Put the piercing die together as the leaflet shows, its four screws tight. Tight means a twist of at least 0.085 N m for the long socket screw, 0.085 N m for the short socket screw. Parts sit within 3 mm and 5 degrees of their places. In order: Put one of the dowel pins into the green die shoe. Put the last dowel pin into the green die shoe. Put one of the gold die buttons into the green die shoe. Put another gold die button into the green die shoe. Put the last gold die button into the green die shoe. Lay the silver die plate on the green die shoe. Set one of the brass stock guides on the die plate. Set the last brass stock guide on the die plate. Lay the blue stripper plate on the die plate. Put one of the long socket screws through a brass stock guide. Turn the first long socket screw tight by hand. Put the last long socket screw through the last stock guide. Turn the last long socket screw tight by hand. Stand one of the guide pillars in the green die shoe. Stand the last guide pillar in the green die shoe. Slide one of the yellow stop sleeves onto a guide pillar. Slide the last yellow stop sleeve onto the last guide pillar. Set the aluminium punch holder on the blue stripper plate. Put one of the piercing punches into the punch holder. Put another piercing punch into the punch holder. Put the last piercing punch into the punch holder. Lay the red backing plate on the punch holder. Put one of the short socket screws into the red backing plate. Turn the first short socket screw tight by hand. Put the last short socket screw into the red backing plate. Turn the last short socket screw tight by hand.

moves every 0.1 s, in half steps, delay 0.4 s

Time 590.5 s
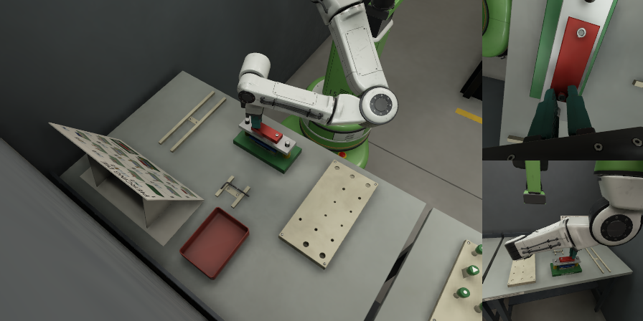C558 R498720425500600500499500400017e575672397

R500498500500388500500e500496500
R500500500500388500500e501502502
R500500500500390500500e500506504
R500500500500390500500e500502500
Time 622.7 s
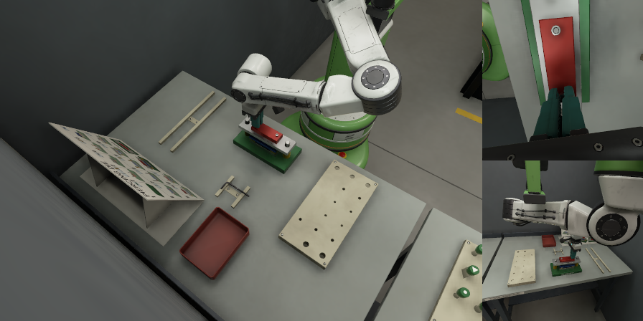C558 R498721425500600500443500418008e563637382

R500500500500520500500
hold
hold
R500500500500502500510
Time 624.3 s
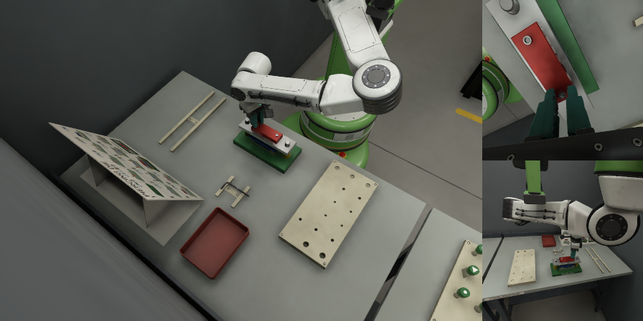C558 R498717425500600500417500444016e565638382

R563462453500474500540e602504542
R558476456500478500540e588504543
R543486467499484498535e561502531
R529490478499488498500e536500521
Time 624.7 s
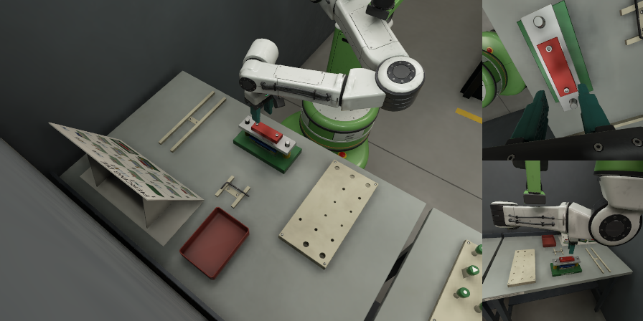C558 R503705420500600500426500432046e575639385

R514494489
hold
hold
hold
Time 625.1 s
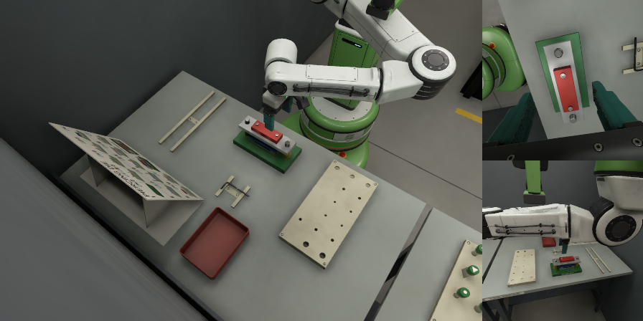C558 R514700412500600500437500422082e594640393

R500500500
hold
hold
hold
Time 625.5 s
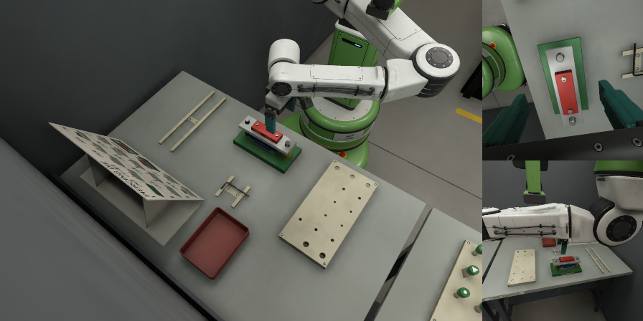C558 R515699411500600500438500421094e596639394

hold
hold
hold
hold
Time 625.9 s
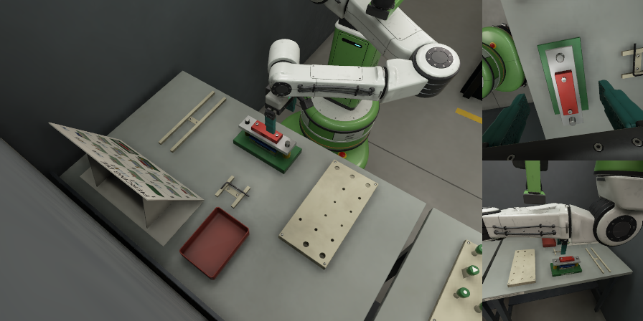C558 R515699411500600500438500421094e596639394

hold
hold
hold
hold
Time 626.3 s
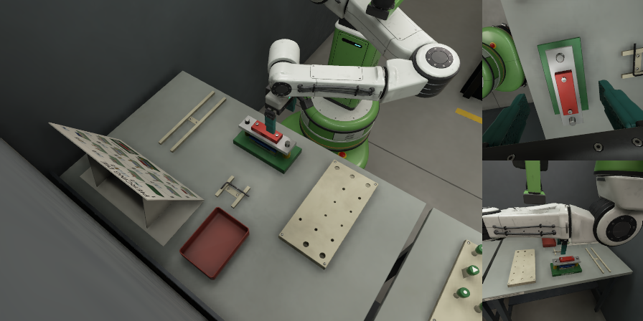C558 R515699411500600500438500421094e596639394

done
